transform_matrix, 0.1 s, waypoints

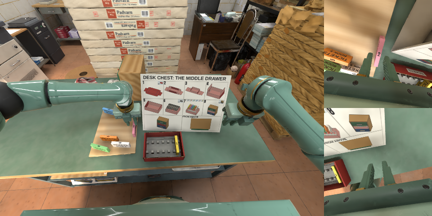R 394 -290 165, 17 1 -98, -2 -100 -1, 20. L 460 138 83, 0 0 -100, 7 -100 0, 27. Base. Head -2 50. Camera 130 -3 589, 64 -2 -77, -3 -100 0
right matrix: 0.985 -0.020 0.173 0.394 -0.023 -1.000 0.010 -0.290 0.173 -0.014 -0.985 0.165; gripper: 0.020
left matrix: 0.998 0.067 -0.003 0.460 0.067 -0.998 -0.002 0.138 -0.003 0.002 -1.000 0.083; gripper: 0.027
base: 0.000 0.000 0.000
head: -0.032 0.875

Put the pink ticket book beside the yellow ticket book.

left matrix: 0.998 0.067 -0.002 0.459 0.067 -0.998 -0.001 0.136 -0.002 0.001 -1.000 0.056
head: -0.027 0.870
